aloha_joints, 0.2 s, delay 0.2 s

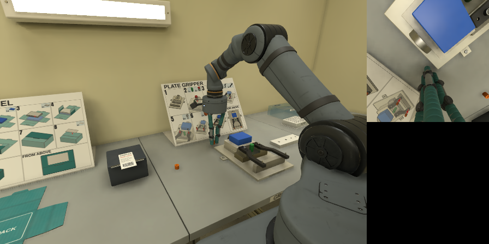R joints 60 -60 42 76 -20 72 67, 583 -138 878, 1 0 -100, -100 -5 -1, 13. Torso joints 683. Base. Camera -20 238 1222, 88 -34 -34, -38 -93 -4
[1.051, -1.047, 0.730, 1.324, -0.352, 1.263, 1.164, 0.10, 0.683, 0.000, 0.000, 0.000]

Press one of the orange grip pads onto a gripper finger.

[1.372, -1.411, 0.345, 1.730, -0.267, 0.869, 1.102, 0.06, 0.683, 0.000, 0.000, 0.000]
